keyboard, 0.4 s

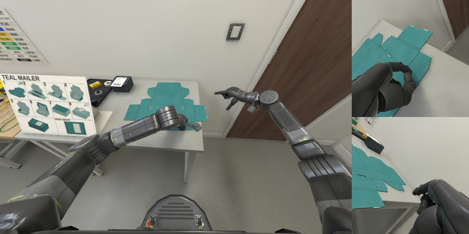R 270 453 531, -37 85 38, -59 -53 61, 72, tips 15 -12 123, 15 106 124, 6 44 75, -10 40 67, -21 39 59. L 20 502 348, -2 100 -5, -35 -5 -94, 0, tips 33 -78 95, 29 -107 122, 6 -40 64, -10 -38 59, -22 -37 55. Base. Camera 1383, 0 75 67, 100 0 0

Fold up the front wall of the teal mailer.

R> x1 L> a31 f2 w46 i6 l2
